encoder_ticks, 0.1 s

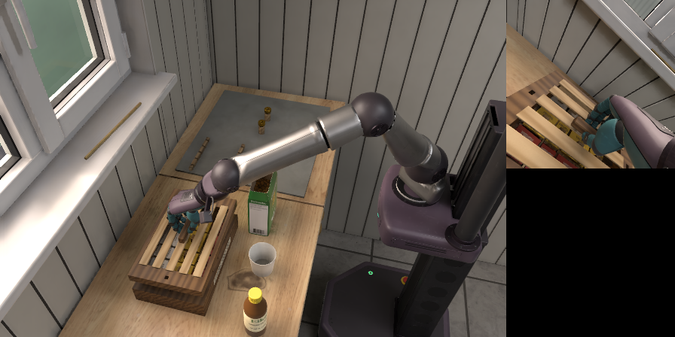R joints -42 44 -15 68 -13 34 37, 656 340 146, 4 0 -100, 99 10 4, 10, tips 15 34 124, 21 59 125, 4 59 125, -13 58 122, -28 56 109. Torso joints 681. Base. Camera 283 984 1052, 20 -70 -69, -96 -27 -1
1572,2553,1876,2824,1903,2429,2467,10,15,34,124,21,59,125,4,59,125,-13,58,122,-28,56,109,681,0,0,2048

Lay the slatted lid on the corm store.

1571,2555,1875,2823,1903,2428,2469,0,14,55,116,20,45,120,4,53,122,-13,54,121,-28,56,109,681,0,0,2048
